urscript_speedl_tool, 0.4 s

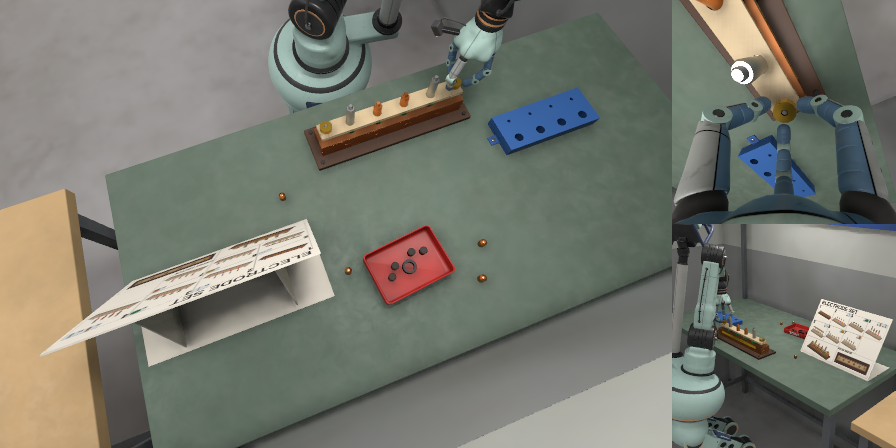R 271 657 571, -10 99 -3, 65 9 75, 35, tips 0 -25 147, 22 13 146, -22 12 146. Base. Camera 760, -2 95 30, 100 2 0

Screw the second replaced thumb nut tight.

speedl(in_tool([-0.003, 0.003, 0.025, -0.02, -0.01, -1.14]), a=5)
rq_move(214)
set_thumb([0.000, 0.021, 0.000])
set_index([-0.016, -0.011, 0.000])
set_middle([0.006, 0.000, 0.001])
set_base([0.000, 0.000, 0.000])
